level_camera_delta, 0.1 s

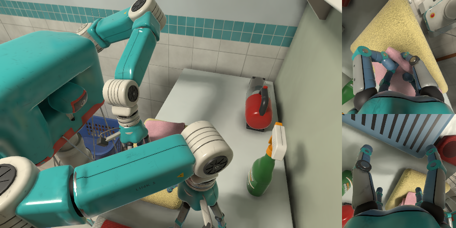R 56 459 196, 0 100 -1, -78 1 62, 126, tips 0 -73 123, 72 0 123, 0 72 123, -72 0 123. L -96 486 365, 13 98 -17, -98 15 9, 7, tips 0 12 127, 19 0 91, 0 -8 120, -20 0 91. Camera 568, 0 66 76, 100 0 0

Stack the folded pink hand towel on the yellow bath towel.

R500500500 L500506501499501499493t500488494i500500501m500511494r500500500
